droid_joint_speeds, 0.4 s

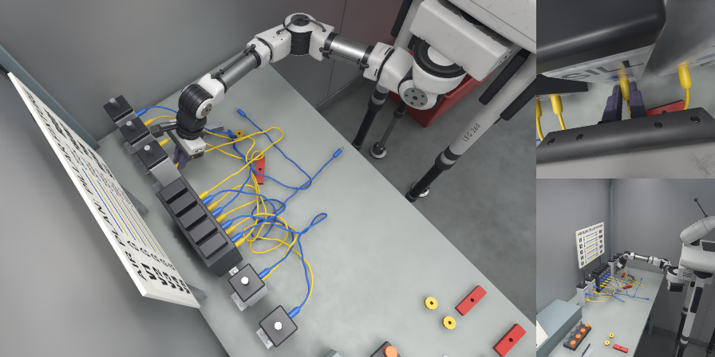R joints 77 86 -82 87 80 -69 13, 822 -321 950, 49 -2 -87, -4 -100 0, 13. Torso joints 635. Base. Camera 885 192 1846, -23 -32 -92, -76 64 -3

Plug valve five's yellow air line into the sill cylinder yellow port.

[0.01, -0.01, 0.00, 0.02, 0.00, 0.01, 0.00, 0.77, 0.000, 0.001, 0.000, 0.001]
